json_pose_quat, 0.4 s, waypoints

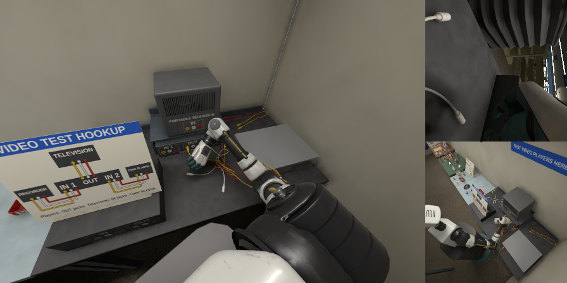R 432 -224 87, 44 50 -74, -75 66 0, 11, tips 15 29 124, 15 65 126, 7 43 74, -10 41 66, -21 39 60. Base. Head -38 45. Camera 69 -60 668, 53 -43 -73, -62 -79 1
{"arm": {"position": [0.432, -0.224, 0.087], "rotation": [0.327, -0.383, 0.851, 0.147], "gripper": 0.011, "thumb": [0.015, 0.029, 0.124], "index": [0.015, 0.065, 0.126], "middle": [0.007, 0.043, 0.074], "ring": [-0.010, 0.041, 0.066], "little": [-0.021, 0.039, 0.060]}, "base": [0.000, 0.000, 0.000], "head": [-0.667, 0.790]}

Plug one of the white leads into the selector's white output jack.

{"arm": {"position": [0.431, -0.221, 0.088], "rotation": [0.328, -0.384, 0.851, 0.145], "gripper": 0.010, "middle": [0.007, 0.043, 0.073], "little": [-0.021, 0.039, 0.059]}, "base": [0.001, -0.004, 0.012]}
